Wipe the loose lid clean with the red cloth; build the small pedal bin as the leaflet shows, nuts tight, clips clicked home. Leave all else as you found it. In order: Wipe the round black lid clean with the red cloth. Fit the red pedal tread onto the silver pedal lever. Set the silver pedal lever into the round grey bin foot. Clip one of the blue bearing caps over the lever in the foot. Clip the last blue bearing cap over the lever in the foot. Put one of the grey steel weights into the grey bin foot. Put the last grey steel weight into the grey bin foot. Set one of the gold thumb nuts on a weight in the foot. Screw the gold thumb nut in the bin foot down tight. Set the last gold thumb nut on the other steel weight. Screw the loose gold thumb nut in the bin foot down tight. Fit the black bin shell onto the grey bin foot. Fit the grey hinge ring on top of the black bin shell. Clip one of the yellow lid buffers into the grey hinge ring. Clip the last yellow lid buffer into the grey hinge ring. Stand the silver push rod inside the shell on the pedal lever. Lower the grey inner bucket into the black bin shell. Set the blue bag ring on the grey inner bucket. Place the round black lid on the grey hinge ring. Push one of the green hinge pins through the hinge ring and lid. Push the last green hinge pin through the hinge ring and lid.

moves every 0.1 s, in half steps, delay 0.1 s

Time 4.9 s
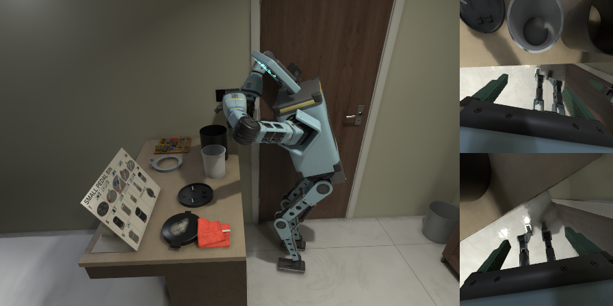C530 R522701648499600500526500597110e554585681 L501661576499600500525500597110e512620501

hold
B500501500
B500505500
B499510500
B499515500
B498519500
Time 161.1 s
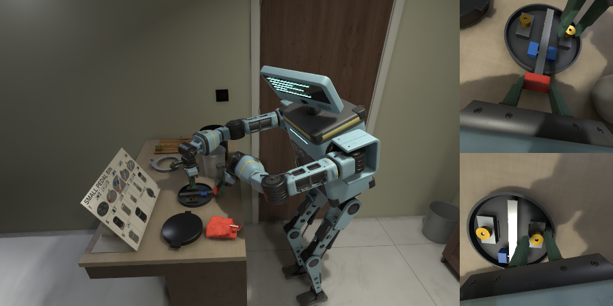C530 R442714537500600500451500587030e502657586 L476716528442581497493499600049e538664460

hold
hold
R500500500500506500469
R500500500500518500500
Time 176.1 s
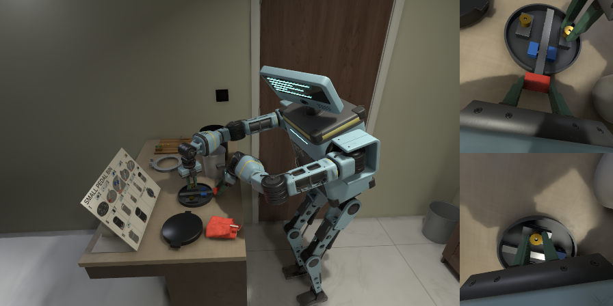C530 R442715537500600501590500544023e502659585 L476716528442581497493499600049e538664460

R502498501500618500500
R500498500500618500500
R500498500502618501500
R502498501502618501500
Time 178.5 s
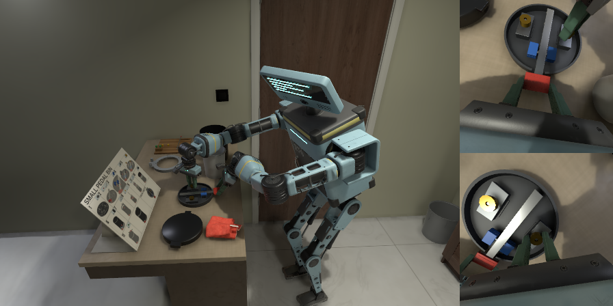C530 R442715537500600500415500552031e503663584 L476716528442581497493499600049e538664460

R500502500500408500500
R500502500500390500500
R500502500500388500500
R500500500500388500500
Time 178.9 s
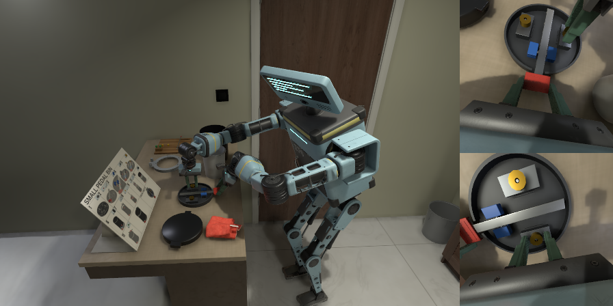C530 R442715537500600501401500487031e503662584 L476716528442581497493499600049e538664460

R500500500500386500500
R500500500500386500500
R499500502500388500500
R500498500500388500500
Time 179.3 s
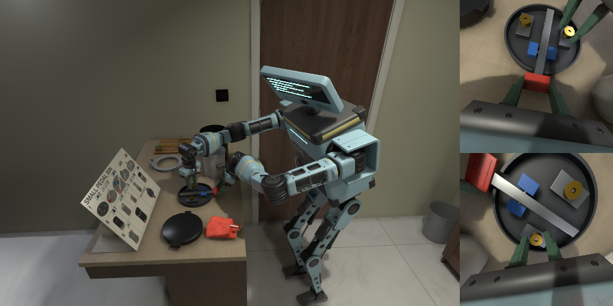C530 R442715537500600500444500417031e503661585 L476716528442581497493499600049e538664460

R500500500500388500500
R500500500501388498500
R500500500501386498500
R501500498500386500500
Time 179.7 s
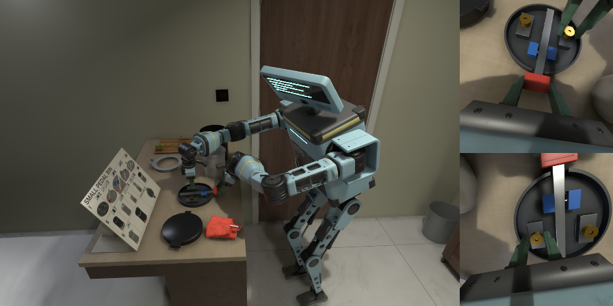C530 R442715538500600501525501403031e502660585 L476716528442581497493499600049e538664460

R500500500500388500500
R499500502500388500500
R500500500498388499500
R500500500498388499500
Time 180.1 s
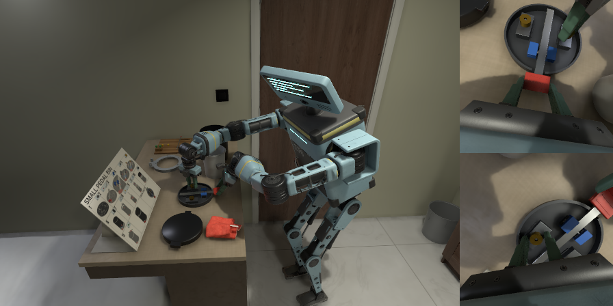C530 R442715538500600501589501455031e502659585 L476716528442581497493499600049e538664460

R500500500500386500500
R500500500500386500500
R500500500501388498500
R500500500501388498500
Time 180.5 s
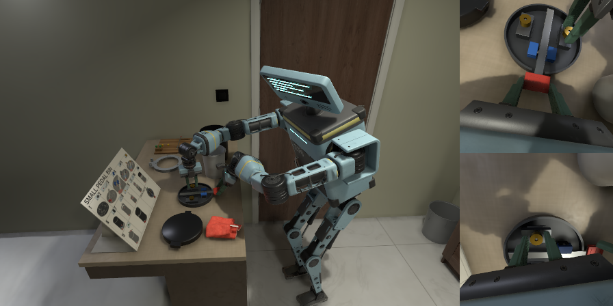C530 R442715538500600500593500537031e502658586 L476716528442581497493499600049e538664460

R501500498500386500500
R500498500500388500500
R500500500500388500500
R500500500500388500500e500504497
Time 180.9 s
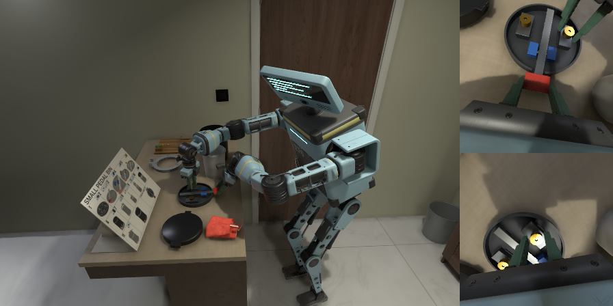C530 R442715537500600501534499594031e502658586 L476716528442581497493499600049e538664460

R500500500501394498500
R500500500501434498500
R500500500500476500500
hold
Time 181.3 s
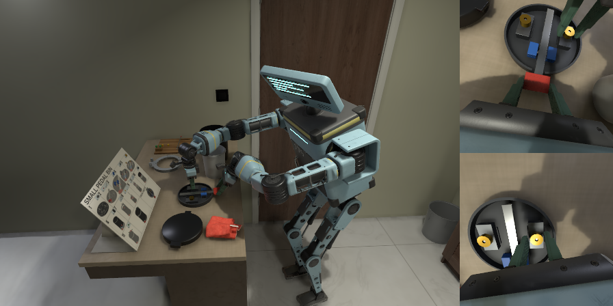C530 R442715537500600501473499596031e502658585 L476716528442581497493499600049e538664460

hold
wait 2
R500502500
hold
hold
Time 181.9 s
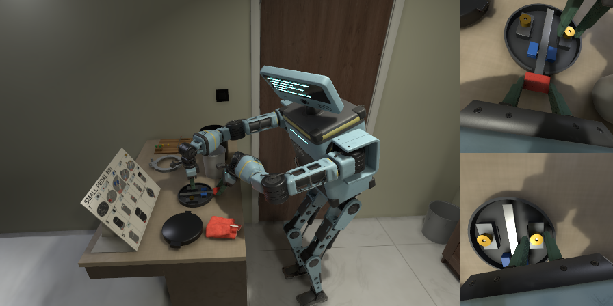C530 R442715537500600501473499596031e502658585 L476716528442581497493499600049e538664460

hold
R500500500500506500469
R500500500500518500500
R500500500500556500500
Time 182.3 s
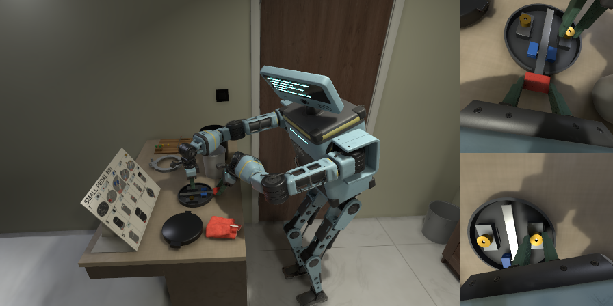C530 R442715538500600501476499597022e502658585 L476716528442581497493499600049e538664460

R500500500500592500500
R500500500500608500500
R500500500500612500500
R500500500499614502500
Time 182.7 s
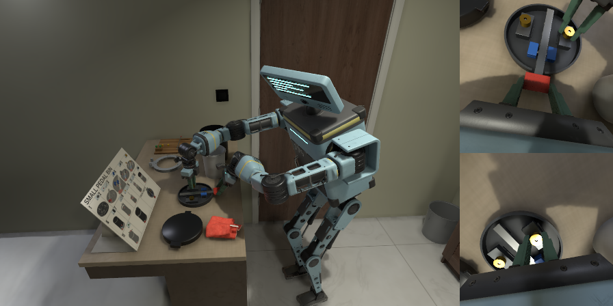C530 R442715538500600501542499591022e502658585 L476716528442581497493499600049e538664460

R500500500499614502500
R500500500500614500500
R501500498500614500500
R500500500502612501500
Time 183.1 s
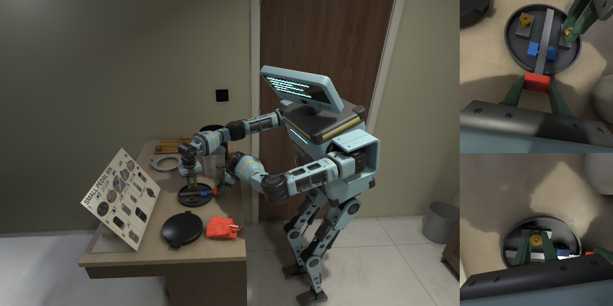C530 R442715538500600500596500527022e502659585 L476716528442581497493499600049e538664460

R500500500502612501500
R500500500500614503500
R498500499500614503500
R498500499502612501500
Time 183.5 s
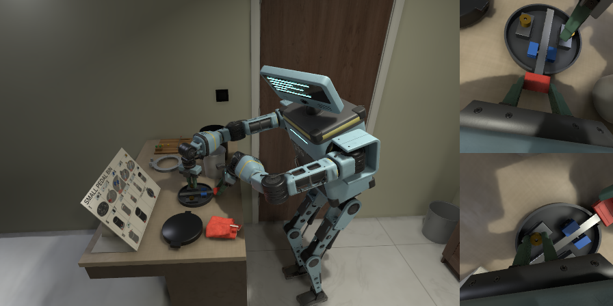C530 R442715538500600500584500446022e502659585 L476716528442581497493499600049e538664460

R498500499502612501500
R500500500502614501500e502512501
R500498500500614503500
R500498500502614501500
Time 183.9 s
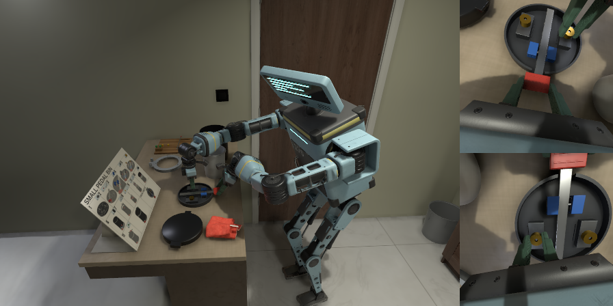C530 R442715538500600500515500401022e503660585 L476716528442581497493499600049e538664460

R498498499500614500500 L500500500
R498498499500616500500
R498498499502616501500 L500500503500502500500
R498498499500618503500
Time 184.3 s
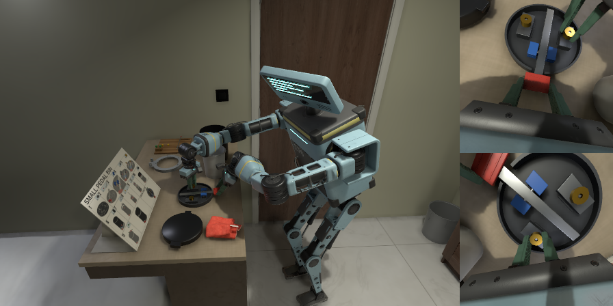C530 R442715538500600501437501422024e503662584 L476716528442581497493499600049e538664460

R500500497499618502500
R498500499499616502500
R498500499500616500500
R499500502500618500500
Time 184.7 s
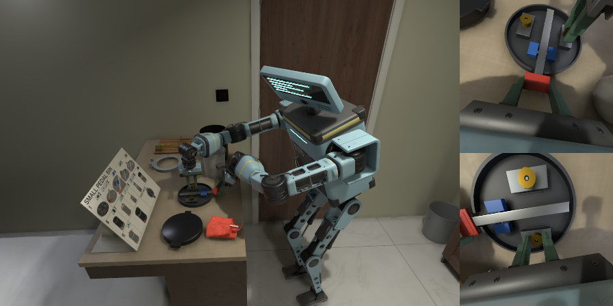C530 R442715537500600501400500496024e503663584 L476716528442581497493499600049e538664460

R499500502499610502500
R499500502499568502500
R500500500500526500500
hold
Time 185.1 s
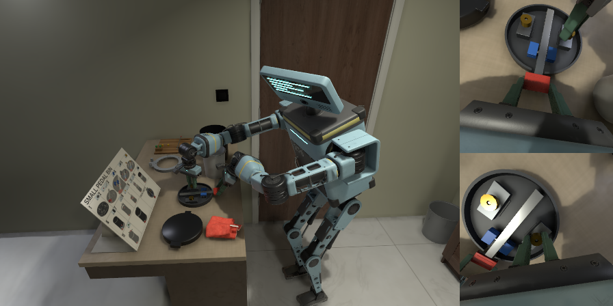C530 R442715537500600500416500554022e503663584 L476716528442581497494499600049e538664459

R500500500
R500500500500504500510
R500500500500504500509
hold
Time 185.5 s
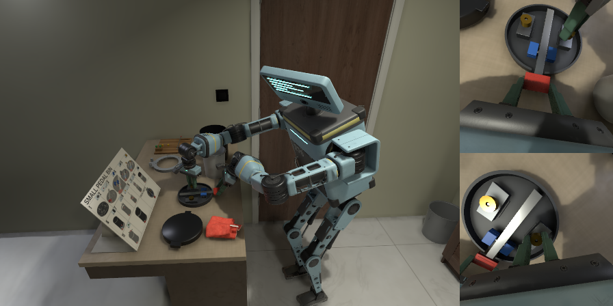C530 R442715537500600501417500555029e503663584 L476716528442581497494499600049e538664459

hold
R500494500
R500470500500498500500
R500442507500492500500
